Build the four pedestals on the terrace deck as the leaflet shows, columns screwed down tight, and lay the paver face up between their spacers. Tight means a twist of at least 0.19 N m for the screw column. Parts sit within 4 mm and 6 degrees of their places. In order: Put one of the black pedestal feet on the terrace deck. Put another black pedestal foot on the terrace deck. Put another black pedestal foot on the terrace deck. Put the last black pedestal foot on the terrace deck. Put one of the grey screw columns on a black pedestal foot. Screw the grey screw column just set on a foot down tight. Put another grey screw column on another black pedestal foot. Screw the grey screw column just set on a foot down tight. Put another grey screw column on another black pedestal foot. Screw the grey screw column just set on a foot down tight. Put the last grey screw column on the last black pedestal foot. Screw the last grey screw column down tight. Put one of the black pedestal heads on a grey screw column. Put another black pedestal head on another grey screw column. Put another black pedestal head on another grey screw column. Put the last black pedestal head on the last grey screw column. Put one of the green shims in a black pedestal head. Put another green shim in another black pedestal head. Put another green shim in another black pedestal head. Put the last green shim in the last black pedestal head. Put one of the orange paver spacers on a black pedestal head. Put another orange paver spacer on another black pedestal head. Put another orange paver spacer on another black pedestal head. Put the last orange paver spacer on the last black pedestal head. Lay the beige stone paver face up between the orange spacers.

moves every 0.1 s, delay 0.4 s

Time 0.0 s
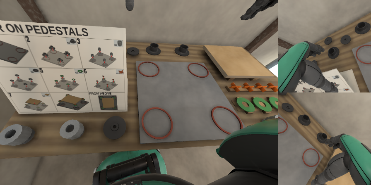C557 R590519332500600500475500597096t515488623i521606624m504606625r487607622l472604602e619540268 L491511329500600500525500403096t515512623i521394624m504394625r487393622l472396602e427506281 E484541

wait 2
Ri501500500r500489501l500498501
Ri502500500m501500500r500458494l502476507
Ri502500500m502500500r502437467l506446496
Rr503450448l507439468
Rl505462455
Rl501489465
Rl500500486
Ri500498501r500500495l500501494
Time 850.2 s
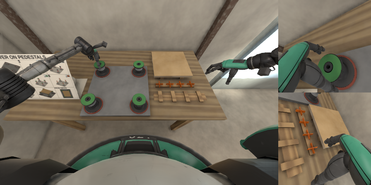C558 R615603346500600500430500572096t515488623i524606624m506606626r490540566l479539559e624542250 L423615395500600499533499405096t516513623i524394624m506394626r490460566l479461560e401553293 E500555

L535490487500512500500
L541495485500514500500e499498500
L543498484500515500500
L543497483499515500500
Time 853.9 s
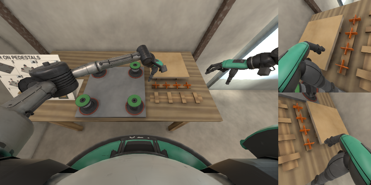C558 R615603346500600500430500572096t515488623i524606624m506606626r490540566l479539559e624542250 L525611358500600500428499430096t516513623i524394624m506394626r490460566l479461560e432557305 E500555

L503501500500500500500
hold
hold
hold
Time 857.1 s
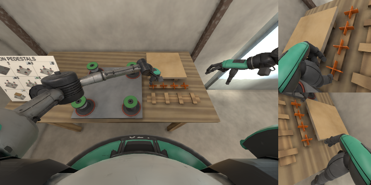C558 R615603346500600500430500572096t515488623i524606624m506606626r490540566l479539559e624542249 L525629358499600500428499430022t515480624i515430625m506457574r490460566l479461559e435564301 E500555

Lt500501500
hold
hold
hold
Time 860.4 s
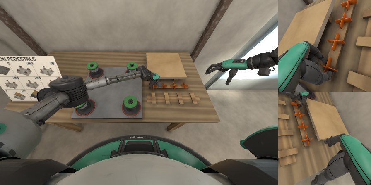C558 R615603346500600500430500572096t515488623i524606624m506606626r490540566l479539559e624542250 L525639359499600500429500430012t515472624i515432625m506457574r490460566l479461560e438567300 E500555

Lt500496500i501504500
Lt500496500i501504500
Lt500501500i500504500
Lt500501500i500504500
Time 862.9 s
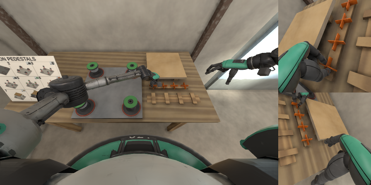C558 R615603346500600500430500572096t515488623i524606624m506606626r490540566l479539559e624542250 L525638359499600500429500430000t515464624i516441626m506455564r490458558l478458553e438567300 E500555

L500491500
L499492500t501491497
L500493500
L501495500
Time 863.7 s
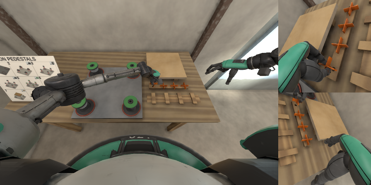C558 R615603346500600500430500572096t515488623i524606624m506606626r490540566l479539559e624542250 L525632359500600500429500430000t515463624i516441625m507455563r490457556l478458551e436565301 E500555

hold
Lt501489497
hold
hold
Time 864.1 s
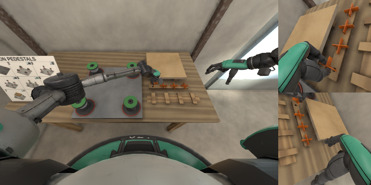C558 R615603346500600500430500572096t515488623i524606624m506606626r490540566l479539559e624542250 L525631359500600500429500430000t515463624i516441625m507455563r490457556l478458551e435565301 E500555

L500497500
L500494500
L500490500
L500487499
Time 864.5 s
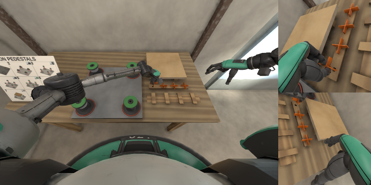C558 R615603346500600500430500572096t515488623i524606624m506606626r490540566l479539559e624542250 L525631359499600500429500430000t515463624i516442625m507455563r490457556l478458551e435565301 E500555

L500482500
L500477500
L500470500e494486506
L499467500
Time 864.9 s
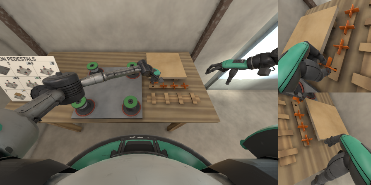C558 R615603346500600500430500572096t515488623i524606624m506606626r490540566l479539559e624542249 L525629359499600500429500430000t515463625i516442625m507455563r490457556l478458551e435564301 E500555

L495468501499498500500
L490471502499496500500
L481479506500493500500
L473488508500490500500
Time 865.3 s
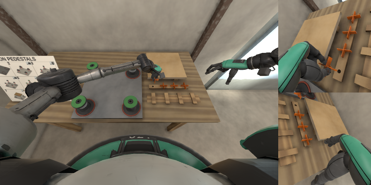C558 R615603346500600500430500572096t515488623i524606624m506606626r490540566l479539559e624542250 L525619359500600501429500430000t515463625i516442625m507455563r490457556l478458551e433560303 E500555

L466494509500487500500
L464497510500485500500e477497495
L462500510499485500500
L462500511499485500500
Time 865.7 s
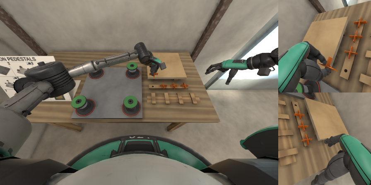C558 R615604346500600500430500572096t515488623i524606624m506606626r490540566l479539559e624542250 L521607360500600500433500426000t515463625i516442625m507455563r490457556l478458551e428556304 E500555

L462500511500485500500
L462500510500485500500
L462500509500485501500
L462500509500485501500e484496493
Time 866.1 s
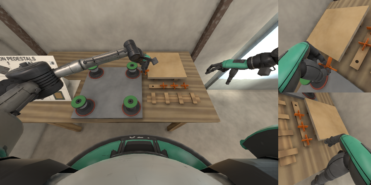C558 R615603346500600500430500572096t515488623i524606624m506606626r490540566l479539559e624542249 L506606364500600500450500413000t515463625i516442625m507455563r490457556l478458551e418555302 E500555

L463500510500485500500
L463500511500485500500
L462501511500485500500
L462501511500485501500
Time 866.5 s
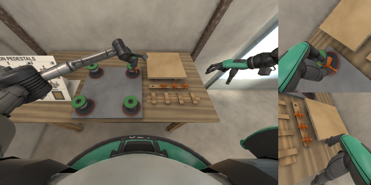C558 R615603346500600500430500572096t515488623i524606624m506606626r490540566l479539559e624542249 L490606369500600500471500404000t515463625i516442625m507455563r490457556l478458551e410555298 E500555

L462501511500485501500
L463499510500485500500e491495495
L461499510500485500500
L461498511500485500500
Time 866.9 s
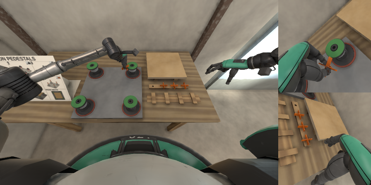C558 R615603346500600500430500572096t515488623i524606624m506606626r490540566l479539559e624542249 L474606373500600500493500400000t515463625i516442625m507455563r490457556l478458551e404554295 E500555

L461499511500485501500
L462498512500485501500
L462499511500485500500
L463500511500485500500e497495500
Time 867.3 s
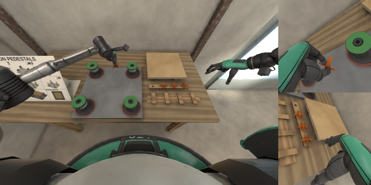C558 R615603346500600500430500572096t515488623i524606624m506606626r490540566l479539559e624542249 L457606378500600500515500401000t515463625i516442625m507455563r490457556l478458551e400553292 E500555

L463500511500485500500
L463499510500485501500
L463499510500485501500
L463498511501485500500
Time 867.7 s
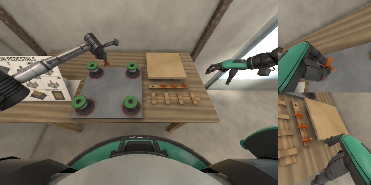C558 R615603346500600500430500572096t515488623i524606624m506606626r490540566l479539559e624542249 L441606383500600500537500407000t515463625i516442625m507455563r490457556l478458551e398552291 E500555

L465499510500486500500
L468500508500488500500
L477505506500491501500
L486511503500495501500
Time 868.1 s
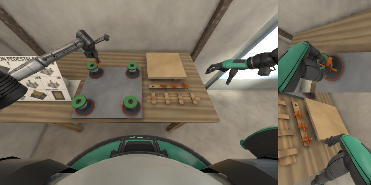C558 R615603346500600500430500572096t515488623i524606624m506606626r490540566l479539559e624542249 L425606388500600500556500417000t515463625i516442625m507455563r490457556l478458551e398551292 E500555

L495514500
L498514499501499500500
L500511500
L500507500
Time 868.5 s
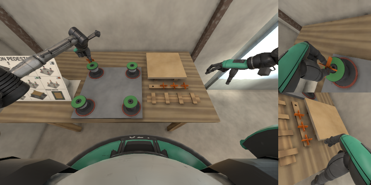C558 R615603346500600500430500572096t515488623i524606624m506606626r490540566l479539559e624542249 L411606392500600500570500429000t515463625i516442625m507455563r490457556l478458551e400550293 E500555

hold
hold
hold
L500500500
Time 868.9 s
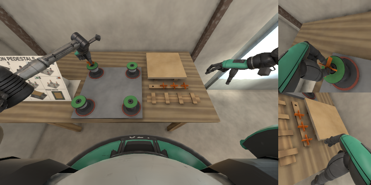C558 R615603346500600500430500572096t515488623i524606624m506606626r490540566l479539559e624542249 L410612392500600500572500430000t515463625i516442625m507455563r490457556l478458551e401553293 E500555

L500501500500499501500
L500502500
L500503500500499501500
L500504500
L500504500
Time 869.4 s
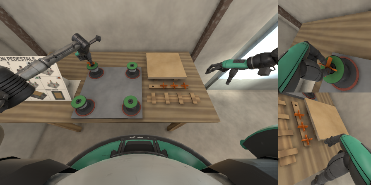C558 R615603346500600500430500572096t515488623i524606624m506606626r490540566l479539559e624542249 L410613392500600500572500430000t515463625i516442625m507455563r490457556l478458551e401553293 E500555

L500504500e501498502
L500504500
L500503500
L500503499
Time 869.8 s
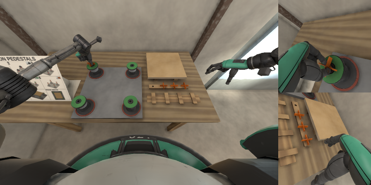C558 R615603346500600500430500572096t515488623i524606624m506606626r490540566l479539559e624542249 L410614392499600500573501431000t515463625i516442625m507455563r490457556l478458551e402553294 E500555

L500502499
L500502499
hold
hold
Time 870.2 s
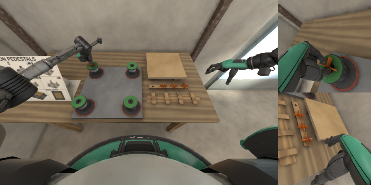C558 R615603346500600500430500572096t515488623i524606624m506606626r490540566l479539559e624542249 L410616392499600500573501431000t515463625i516442625m507455563r490457556l478458551e402553294 E500555

L500502499499500500500
hold
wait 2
L500503500
L500504500t500490496
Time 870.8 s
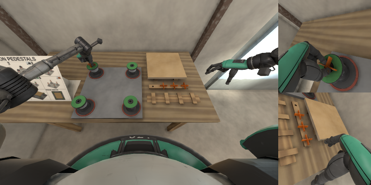C558 R615603346500600500430500572096t515488623i524606624m506606626r490540566l479539559e624542250 L410616392499600500573501431000t515462624i516442625m507455563r490457556l478458551e402553294 E500555

hold
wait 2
L500502499t500492498i501508498
L500501499t500497499i500503499
L500500499t500501500i500499500
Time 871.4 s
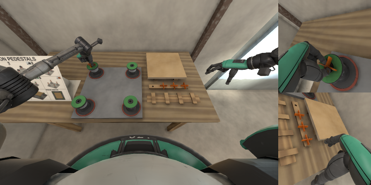C558 R615603346500600500430500572096t515488623i524606624m506606626r490540566l479539559e624542250 L410616392499600500573501431000t515463624i516442625m507455563r490457556l478458551e403554294 E500555

Li500499500
Lt500502500i500498500
Lt500503500i500498500
Lt500508500i499494500m500500502r500501501l500501501
Lt500513500i499487500r500501502
L500499500t500510500m500501507r500502506l501502505
Lt500506500i500495500m500503506r500501504l501501504
Lm500501508r500502506l501502504
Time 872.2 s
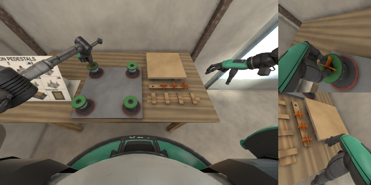C558 R615603346500600500430500572096t515488623i524606624m506606626r490540566l479539559e624542249 L410616392499600499573501431004t515466624i516439625m507455563r490457556l478458551e402553294 E500555

Lr500501505l501501503
hold
L500497500l500500502
L500493500r500500501
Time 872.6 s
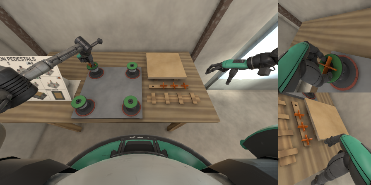C558 R615603346500600500430500572096t515488623i524606624m506606626r490540566l479539559e624542249 L410616392499600499573501431019t515477624i515428625m507457570r490459561l478460555e402553294 E500555

L499487500500501500500l500500501
L499482500l500499501
L501477499500502499500
L505474497500504499500
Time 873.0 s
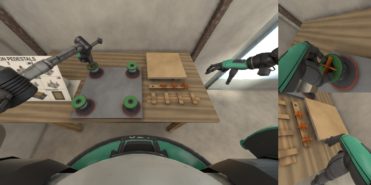C558 R615603346500600500430500572096t515488623i524606624m506606626r490540566l479539559e624542249 L410616392499600499573501431020t515478624i515428625m507457574r490460565l479462558e402553294 E500555

L513477494500507499500
L523483491500509499500
L533492487500512500500
L540497485500514500500e494499496
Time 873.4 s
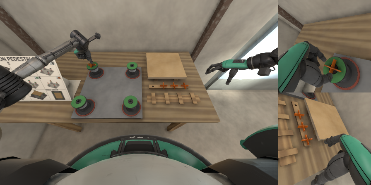C558 R615603346500600500430500572096t515488623i524606624m506606626r490540566l479539559e624542249 L410607391499600500571500429020t515478624i515428625m507456574r490460566l478461559e400551293 E500555

L541500484500515500500
L541499484499515500500
L541500483499515499500
L541500483500515499500
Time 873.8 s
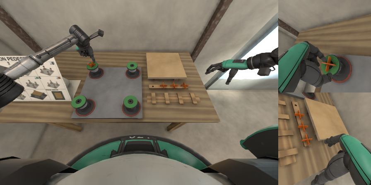C558 R615603346500600500430500572096t515488623i524606624m506606626r490540566l479539559e624542250 L422601387499600500559501420020t515477624i515428625m507456574r490460566l478461559e397550291 E500555

L541500482500515500500
L542499481499515500500e503500502
L542499482499515499500
L542499483500516499500
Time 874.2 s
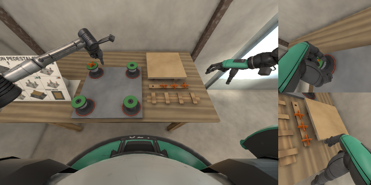C558 R615603346500600500430500572096t515488623i524606624m506606626r490540566l479539559e624541249 L439601380500600500540500408020t515478624i515428625m507456574r490460566l478461559e395550290 E500555

L543500483500516500500
L542500485500515500500
L543501487500514500500e514502510
L544502490500514500500
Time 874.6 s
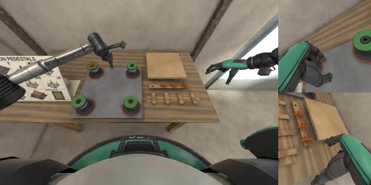C558 R615603346500600500430500572096t515488623i524606624m506606626r490540566l479539559e624542249 L457601372500600500519500402020t515477624i515428625m507456574r490460566l478461559e397551290 E500555

L545502494500514499500
L545504496500514499500
L545505496500514500500
L546505496500514500500e526502513
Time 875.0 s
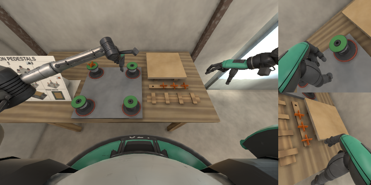C558 R615603346500600500430500572096t515488623i524606624m506606626r490540566l479539559e624542250 L476601366499600500497500400020t515478624i515428625m507456574r490460566l478461559e402553293 E500555

L545504496500514500500
L544504496500514499500
L545504495500514499500
L545505495500514500500
